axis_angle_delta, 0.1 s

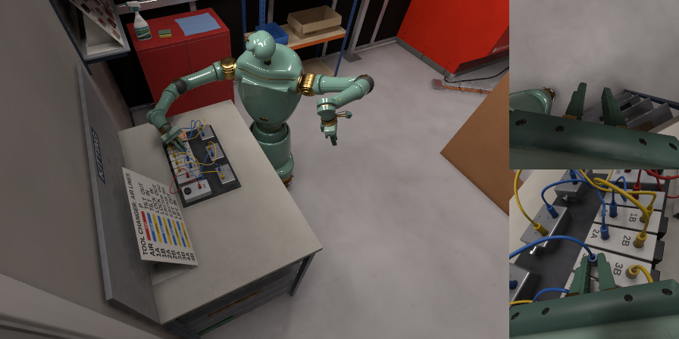R 664 -284 916, 22 72 -66, 96 -29 0, 12. L 454 448 1038, -4 39 -92, 99 11 0, 26. Base. Camera 1438 386 2020, -56 -20 -80, -33 94 0

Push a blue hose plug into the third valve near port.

right position: 0.1 0.0 -0.3; rotation: -0.72 0.69 0.09 0.8; gripper: 0.0
left position: 0.1 -0.1 0.0; rotation: 0.44 0.90 0.03 0.1
base: 0.0 0.0 0.0
